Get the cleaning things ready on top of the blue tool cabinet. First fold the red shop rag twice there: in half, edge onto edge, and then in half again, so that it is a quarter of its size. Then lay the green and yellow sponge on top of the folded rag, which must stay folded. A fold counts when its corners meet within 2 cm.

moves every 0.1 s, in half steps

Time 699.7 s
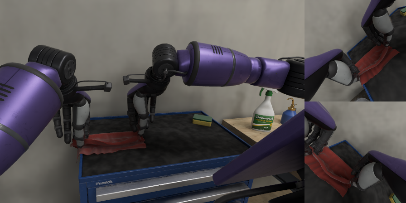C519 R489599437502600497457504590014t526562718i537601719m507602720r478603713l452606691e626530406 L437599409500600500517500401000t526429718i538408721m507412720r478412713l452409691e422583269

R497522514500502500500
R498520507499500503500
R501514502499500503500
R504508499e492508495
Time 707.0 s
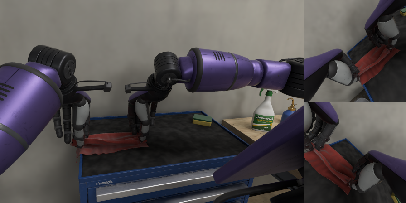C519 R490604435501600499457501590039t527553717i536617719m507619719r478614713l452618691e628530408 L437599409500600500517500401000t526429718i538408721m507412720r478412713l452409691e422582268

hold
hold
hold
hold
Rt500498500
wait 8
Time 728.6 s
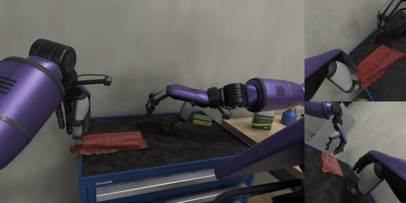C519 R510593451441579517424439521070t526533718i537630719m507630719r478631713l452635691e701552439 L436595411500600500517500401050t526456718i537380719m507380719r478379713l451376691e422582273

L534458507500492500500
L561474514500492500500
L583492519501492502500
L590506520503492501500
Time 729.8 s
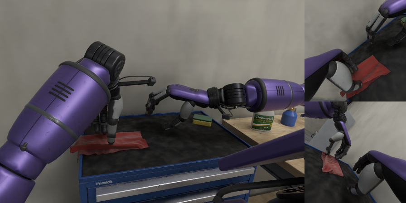C519 R510593452441579517424438521070t526533718i537630719m507630719r478631713l452635691e701552439 L462595418499600502528502404050t526456718i537380719m507380719r478379713l451375691e427588291

hold
hold
L502498499
hold
hold
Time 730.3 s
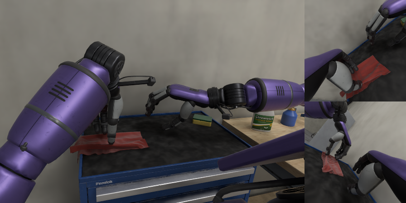C519 R510593452441579517424438521070t526533718i537630719m507630719r478631713l452635691e701552439 L463595418499600502528502404050t526456718i537380719m507380719r478379713l451375691e427588291

hold
L499508498t500504500i500496500m500496500r500496500l500496500
L500520500503498501500t500506500i500494500m500494500r500494500l500494500
L500526500
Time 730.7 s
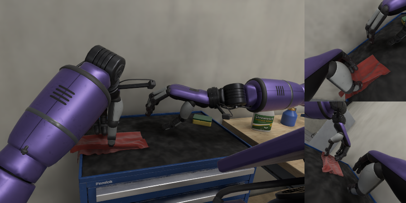C519 R510593452441579517424438521070t526533718i537630719m507630719r478631713l452635691e701552439 L462598419499600502529503404057t526459718i537377719m507376719r478376713l451372691e427589290

L501524497
L501522497502500499500
L501520497
L499514496
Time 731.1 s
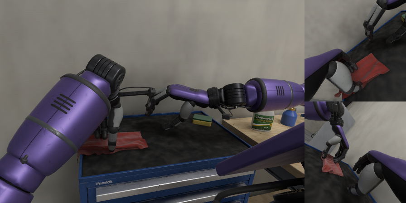C519 R510593452441579517424438521070t526533718i537630719m507630719r478631713l452635691e701552439 L463603419499600503529504404062t526462718i537374719m507374719r478373713l451370691e427591287

L499506496503500501500
L501508497
L501510497
hold
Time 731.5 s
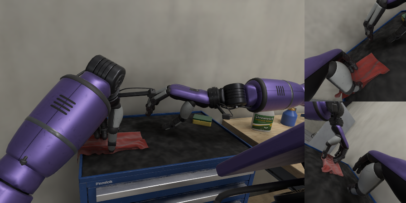C519 R510593451441579517424438521070t526533718i537630719m507630719r478631713l452635691e701552439 L462603419499600504529504404062t526462718i537374719m507374719r478373713l451370691e427592286

hold
L500512500497500499500
L499514503493500498500
hold
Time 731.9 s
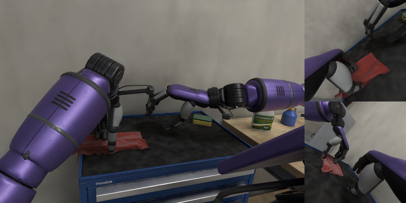C519 R510593452441579517424438521070t526533718i537630719m507630719r478631713l452635691e701552439 L462604419500600499529499404061t526462718i537375719m507375719r478373713l451370691e428591289

L502510499500502500500t500501500
hold
Li500498501
L501510497t500505500i501494501m500495501r500496500l500496500
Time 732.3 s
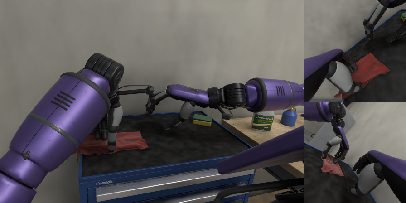C519 R510593451441579517424438521070t526533718i537630719m507630719r478631713l452635691e701552439 L462604419500600500528500404061t526462718i536375719m507374719r478373713l451370691e428591290

L500510500t501512500i501487501m500488501r500491500l500491500
Lt501513500i501485501m500487501
L499510503t501512500i500486501m500488501
L499510503t500509500
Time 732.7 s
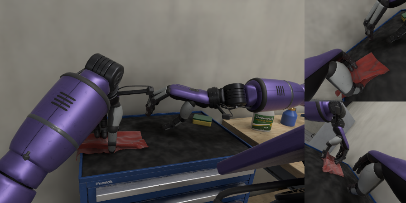C519 R510593451441579517424438521070t526533718i537630719m507630719r478631713l452635691e701552439 L462604420500600501528501404082t527471717i537364720m507363719r478365713l451361691e428591289

L499510503i500493500m500494500
L499510503m500496500
L499510503t500502500i500497500r500502500l500502500
L499510503t500493500i500504500m500502500r500503500l500503500
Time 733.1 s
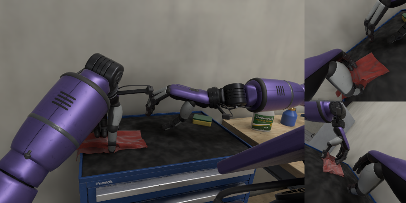C519 R510593451441579517424438521070t526533718i537630719m507630719r478631713l452635691e701552439 L462604421500600501528501404086t526474717i537362719m507360719r478365713l451362691e428592290

Lt501483499i500509499m500505500
Lt501475497i500513498m500507499
Lt501481498i499511499r500501500l500502500
Lt500493499m500505500r500505500l500505500
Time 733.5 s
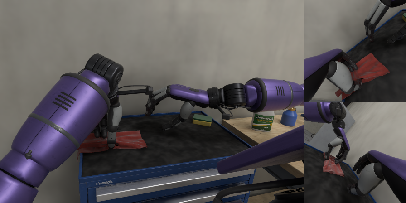C519 R510593452441579517424438521070t526533718i537630719m507630719r478631713l452635691e701552439 L462604422500600501528501404054t528451715i536374718m507367718r478368713l451365691e428592291

Lt500502501i500503501m500504501r500507500l500507500
Lt499505502m500504501r500507500l500506500
Lt499505502i500501501l500504500
Lm500502500r500503500l500503500
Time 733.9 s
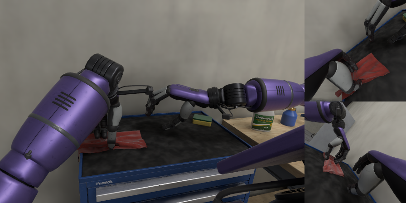C519 R510593451441579517424438521070t526533718i537630719m507630719r478631713l452635691e701552439 L462604422500600501528501404054t527454716i536375719m507371719r478375713l451372691e428592290

Li500501500m500502500r500503500l500503500
Lt500504500r500503500l500503500
hold
L501508496t500505501
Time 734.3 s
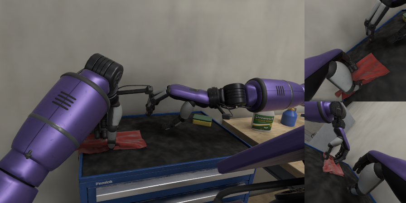C519 R510593451441579517424438521070t526533718i537630719m507630719r478631713l452635691e701552439 L462604422500600501528501404055t527456716i536375719m507373719r478378713l451375691e428592291

hold
L501506496
L502506495498500501500i500500501
L502504495
hold
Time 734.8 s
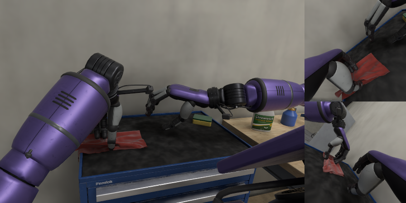C519 R510593452441579517424438521070t526533718i537630719m507630719r478631713l452635691e701552439 L462604421500600501529501404058t527458717i536375720m507373719r478379713l451375691e428592291

Lr500501500l500501500
hold
hold
L499504498t500502500i500499500m500500501r500499500l500499500
L500504500500500500500t500508501i500494500m500494501r500491500l500492500
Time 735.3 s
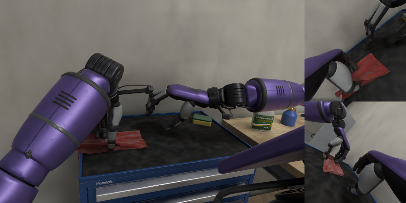C519 R510593451441579517424438521070t526533718i537630719m507630719r478631713l452635691e701552439 L462604421500600501528501404059t527459717i536375720m507373719r478379713l451375691e428592291

L500504500t500515501i500487500m500488501r500484500l500483500
L500504500t500517500i500485500m500487500r500484500l500481500
L500504500t500516500i500488500m500490500r500487500l501488500
L500504500t500512499i500492499m500493499l501495500
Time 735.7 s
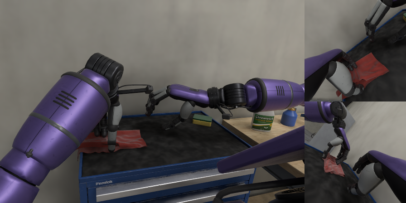C519 R510593452441579517424438521070t526533718i537630719m507630719r478631713l452635691e701552439 L461604422500600501529501404088t526475718i536360720m507360719r478360713l452355691e428592291

L500504500t500509500m500494500
L500504500t500508500i501496500
L501502502
Lt500501500r500502500l500501500
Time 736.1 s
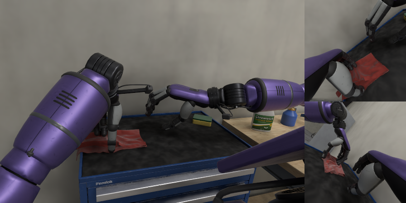C519 R510593452441579517424438521070t526533718i537630719m507630719r478631713l452635691e701552439 L461604423500600501529501404098t526480717i537356719m507357719r478358713l452355691e429592292

L500502500500500500500t500493500i500503500m500500501r500503500l500503500
L500502500t501486500i499506500m500502500
Lt501481499i499509500m500504500
Lt501487499i500508500m500504500r500502500l500502500
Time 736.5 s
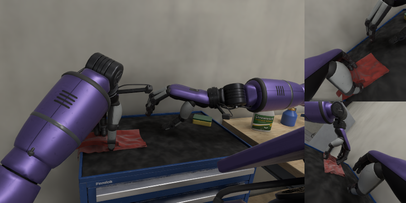C519 R510593452441579517424438521070t526533718i537630719m507630719r478631713l452635691e701552439 L461604423500600500529501404078t527465717i536362719m507359719r478361713l452357691e429592293

Lt500494500m500505500r500505500l500505500
Li500504500m500505500r500507500l500507500
Lt499502500r500507500l500506500
Lt499502500i500503500m500503500r500505500l500505500
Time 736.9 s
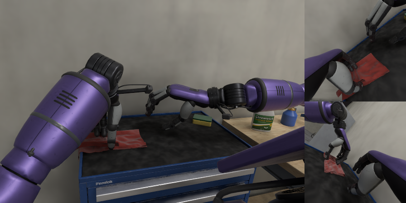C519 R510593452441579517424438521070t526533718i537630719m507630719r478631713l452635691e701552439 L461604423500600501529501404070t527462717i537366719m507365719r478368713l452365691e429592292

Lm500502500r500503500
L501502497t500503500i501500500m500500501r500499500l499500500
L500502500t500512501i500492500m500492500r500490500l500491501
L501504502t500521501i500484500m500485500r500481500l500480500
L501504502t500522501i500482500m500483500r500481500l500480499
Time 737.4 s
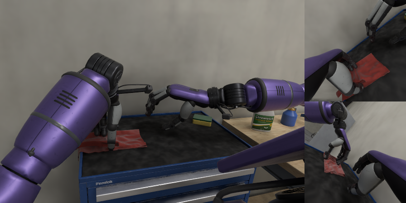C519 R510593452441579517424438521070t526533718i537630719m507630719r478631713l452635691e701552439 L461604424500600501529501404087t526472718i537359719m507359719r478360713l452356692e429592293

L501504502t500519500i500486500m500487500r500487499
Lt500514500i500491500m500491501l500497500
L500502500t500512499i500494500m500493501r500498500l500499500
L500502500t500510499
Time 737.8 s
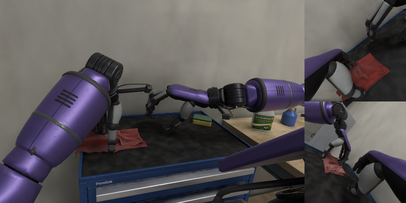C519 R510593452441579517424438521070t526533718i537630719m507630719r478631713l452635691e701552439 L461604425500600500529500404115t526488718i537346719m507348719r478347712l452344691e429592294

L501504502t500501500i500501500
Lt500495500i500504500
Lt500494500m500499500
hold
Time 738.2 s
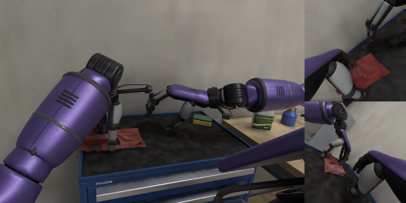C519 R510593451441579517424438521070t526533718i537630719m507630719r478631713l452635691e701552439 L461604425499600501529501404118t526491717i537347719m507345719r478347713l451343691e429592294

Lt500497500i500501500
L499502498t500497501m500501501
hold
Lm500502501
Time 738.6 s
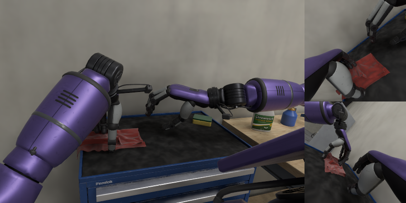C519 R510593452441579517424438521070t526533718i537630719m507630719r478631713l452635691e701552439 L461604425499600501529501404116t526489718i537347719m507345719r478347713l451343691e429592294

hold
Li500501500m499500500r500505500l500505500
Lt500495500i500503500m500501500
Lt500491500i500505500m500502500
Lt500491500i500505500m500503500
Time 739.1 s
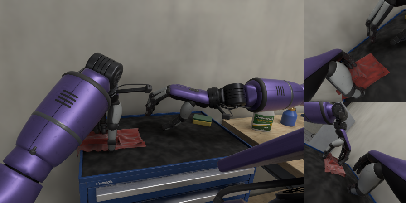C519 R510593452441579517424438521070t526533718i537630719m507630719r478631713l452635691e701552439 L460604425499600501529501404111t526485718i537350719m507346719r478351713l452348691e429592294

Lt500494500m500504500r500502500l500502500
Li500503500m500504500r500504500l500504500
Lt500499500m500504500r500505500l500504500
Ll500503500
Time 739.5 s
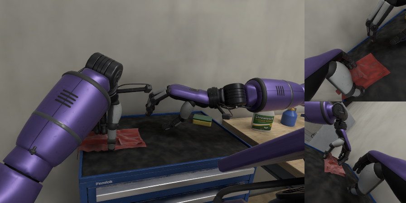C519 R510593452441579517424438521070t526533718i537630719m507630719r478631713l452635691e701552439 L460604425500600501529501404104t526482718i537354719m507350719r478354713l452352691e429592294

Lr500503500l500502500
hold
Lt500500499l500501500
L501494497
L501482497m500502500
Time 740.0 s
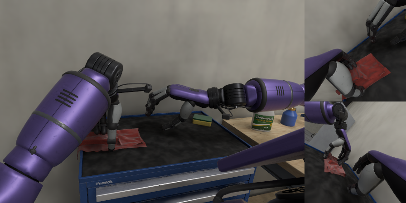C519 R510593452441579517424439521070t526533718i537630719m507630719r478631713l452635691e701552439 L460603425500600501529501404102t527481717i537355719m507352719r478358713l452355691e429592294

L496464495t500501500i500499500r500494500l500498500
L489450493t500507500i500493500m500496500r500489500l501493501
L465448487500504500500
L439456480500508500500
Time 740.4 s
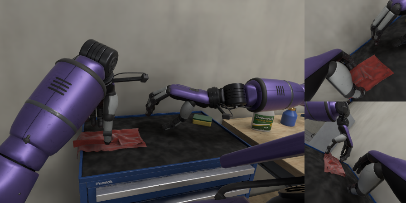C519 R510592452441579517424438521070t526533718i537630719m507630719r478631713l452635691e701552439 L457595424499600500527501404111t527487717i537349719m507349719r478348713l452348692e428588296

L418470474499510498500l499496499
L409484473499510498500l499496499
L408492474502508499500
L408494474502506499500
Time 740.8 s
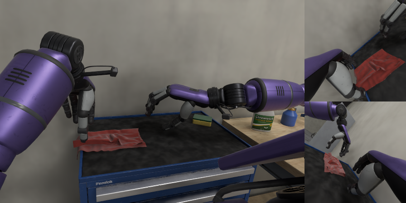C519 R510593452441579517424438521070t526533718i537630719m507630719r478631713l452635691e701552439 L436591419500600500518500402114t526489717i537348719m507348719r478347713l452343691e424583285

L416496475501504502500
L433498480501502502500
L452498486
L466498489501500504500
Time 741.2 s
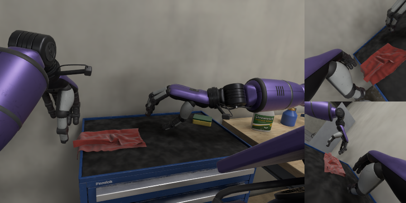C519 R510593452441579517424438521070t526533718i537630719m507630719r478631713l452635691e701552439 L424590416501600500515500401114t526489717i537348719m507348719r478347713l452343691e422580278

L480498492
hold
hold
hold
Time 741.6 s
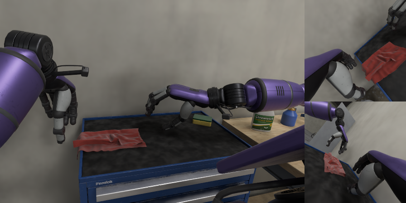C519 R510593452441579517424438521070t526533718i537630719m507630719r478631713l452635691e701552439 L421590415500600500515500401114t526489717i537348719m507348719r478347713l452343691e422579277

hold
L490498497506506500500
L480498497515512499500
L471502496523516498500
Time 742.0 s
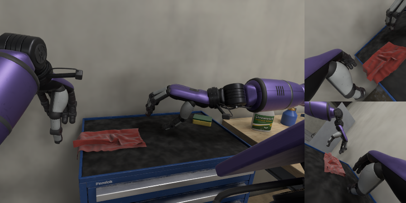C519 R510593452441579517424438521070t526533718i537630719m507630719r478631713l452635691e701552439 L419590416500600507509507401114t527489717i537348719m507348719r478347713l452343691e421580274

L466504495527520499500
L464506496529520498500
L465506498526520497500
L471508498526520497500
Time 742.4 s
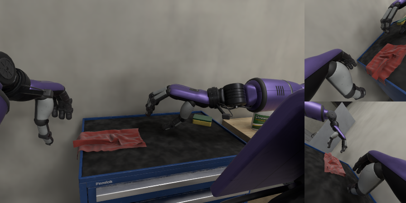C519 R510593452441579517424438521070t526533718i537630719m507630719r478631713l452635691e701552439 L412590418503596528492529405114t527489717i537348719m507348719r478347713l452343691e423585261

L478510497525520497500
L482512498524518496500
L488512502523520494500
L492518503521520492500
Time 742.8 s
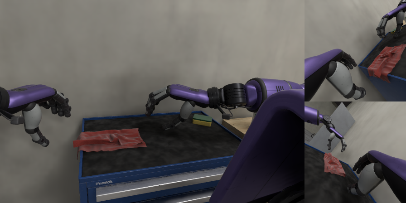C519 R510593451441579517424438521070t526533718i537630719m507630719r478631713l452635691e701552439 L409592419512587547478548415114t526489717i537348719m507348719r478347713l452343691e429599259

L493520505520522491500
L493524505519522489500
L496526506521522488500
L496530506521522488500
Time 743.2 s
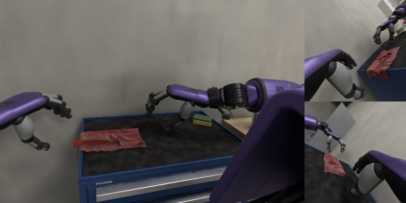C519 R510593452441579517424438521070t526533718i537630719m507630719r478631713l452635691e701552439 L408596421527576559469565431114t527489717i537348719m507348719r478347713l452343691e435611267

L498532505519522489500
L499528504516518490500
L501524504510514492500
L503516501507510495500
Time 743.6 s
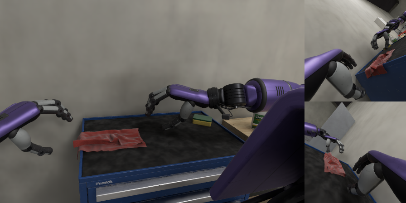C519 R510593452441579517424438521070t526533718i537630719m507630719r478631713l452635691e701552439 L409601422540565564465576445114t527489717i537348719m507348719r478347713l452343691e440617277

L503510501504506499500
L502504499500504500500
hold
hold
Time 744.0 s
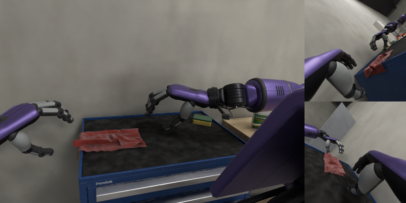C519 R510593452441579517424438521070t526533718i537630719m507630719r478631713l452635691e701552439 L409602423542564564464577447114t527489717i537348719m507348719r478347713l452343691e441617281

hold
L501488496494492502500t500494500i500505500m500504500r500504500l500503500
L498480494487486505500t500486500i500512500m500512500r500512500l500511500
L499468492482482509500t500486500i500512500m500512500l500511500
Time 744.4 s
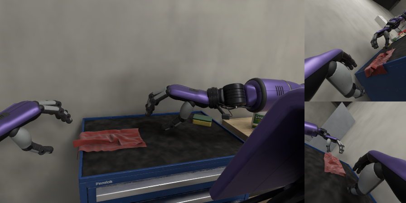C519 R510593451441579517424439521070t526533718i537630719m507630719r478631713l452635691e701552439 L408601422537570561466572439097t527480717i537356719m507356719r478355713l452352691e439616277

L500462489480480509500t500488500i500512500m500512500r500512500l500510500
L502464489478478510500t500490500i500512500m500512500r500512500l500511500
L503466490480476509500t500491500i500512500m500512500r500512500l500511500
L505468490481476511500t500492500i500512500m500512500r500512500l500510500
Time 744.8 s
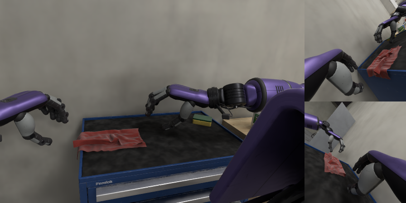C519 R510593452441579517424439521070t526533718i537630719m507630719r478631713l452635691e701551439 L408595421521583551473556421069t527467717i537371719m507371719r478370713l452366691e433607266

L509472490483478511500t500492500i500511500m500511500r500511500l500511500
L509476490483478511500t499492500i500505500m500505500r500506500l500509500
L509482490482478509500t500503500i500501500m500499500r500504500l500505500
L514484491482476504500t500497500i500504500m500502500l500502500
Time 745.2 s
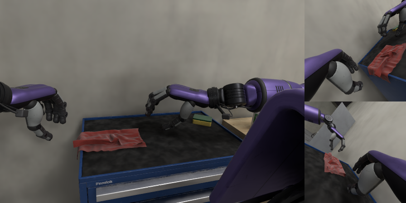C519 R510593452441579517424439521070t526533718i537630719m507630719r478631713l452635691e701551439 L409591419507592538485539409058t526462717i537378719m507377719r478379713l452375691e426594259

L522486490484474502500t500499500i500502500
L531488491485474501500t500496500m500503500
L540488494485474501500t500496500
L547490496483474500500t500494499i500503499m500501499
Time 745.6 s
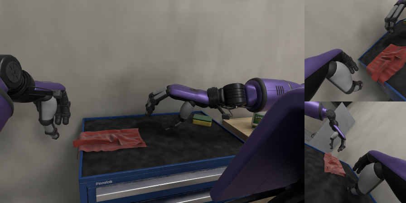C519 R510593451441579517424439521070t526533718i537630719m507630719r478631713l452635691e701552439 L415590417501597525505525403051t527458717i537381719m507380719r478379713l452376691e422583257

L550492497483476500500t501487498i500508499m500504499
L551492499483476500500t500499500i500501500m500501500
L553494500485476499500t500496500i500501500m500501500
L556498503491474499500t499506502i500495501m500497501
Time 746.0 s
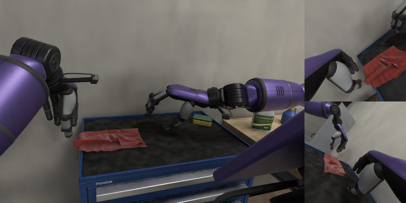C519 R510593451441579517424438521070t526533718i537630719m507630719r478631713l452635691e701552439 L424590416498599512523512403043t527452717i537384719m507383719r478379713l452376691e421579267

L558504502496472501500
L546516503498478501500
L527524503500486500500t500501500
L508530504499494498500i500499500
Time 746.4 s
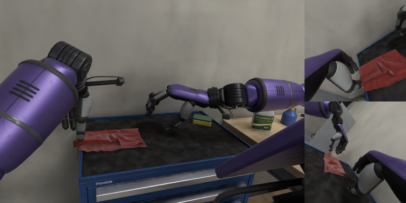C519 R510593452441579517424438521070t526533718i537630719m507630719r478631713l452635691e701552439 L434593418494599510542512410048t526456718i537381720m507380719r478379713l452376691e422582274

L498528505
L496518508497502497500
L497510510494502496500
L496506512494502496500
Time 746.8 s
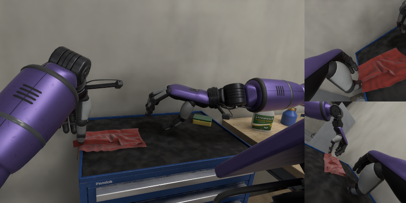C519 R510593452441579517424438521070t526533718i537630719m507630719r478631713l452635691e701552439 L433597419496600508541508409049t526455718i537380720m507380719r478379713l452376691e423584276

L496506512495500498500
L495504510496500499500
L497502510497500499500
L499504509497500499500
